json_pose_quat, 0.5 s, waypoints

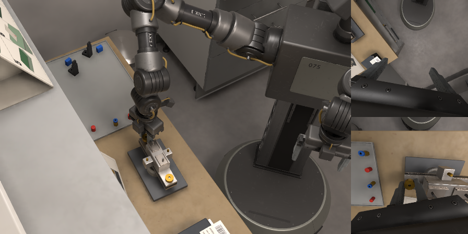R 360 -520 93, -1 1 -100, 50 86 0, 26. L 457 -20 342, 0 0 -100, 0 100 0, 110. Base. Camera 1225 -267 1502, -56 -11 -82, -25 97 5
{"right": {"position": [0.360, -0.520, 0.093], "rotation": [0.005, -0.261, -0.965, -0.001], "gripper": 0.026}, "left": {"position": [0.457, -0.020, 0.342], "rotation": [0.000, 0.000, -1.000, -0.001], "gripper": 0.110}, "base": [0.000, 0.000, 0.000]}

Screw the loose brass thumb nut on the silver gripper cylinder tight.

{"right": {"position": [0.361, -0.519, 0.093], "rotation": [0.008, -0.009, -1.000, -0.004], "gripper": 0.041}}
